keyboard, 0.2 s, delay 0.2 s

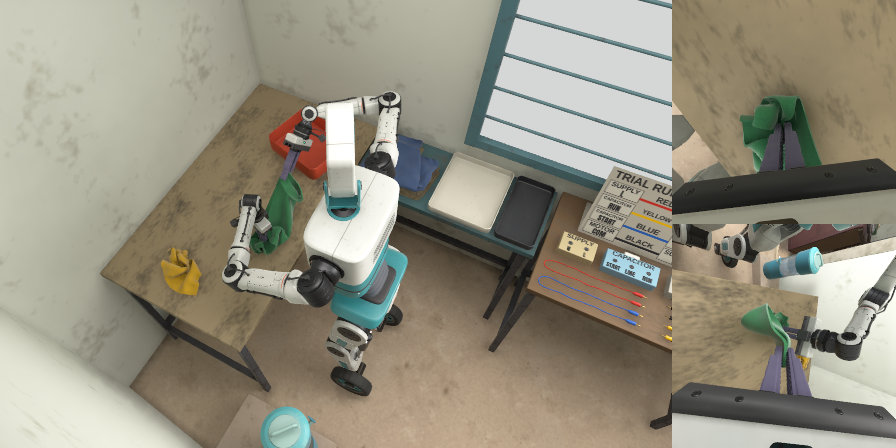R -263 1574 1175, -41 64 -65, -40 -77 -51, 9. L -369 1768 1016, 0 100 1, -66 0 75, 4. Base. Camera 2596, -4 85 52, 100 4 0

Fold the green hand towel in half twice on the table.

R> a2 f5 s4 x1 L> a1 r17 z2
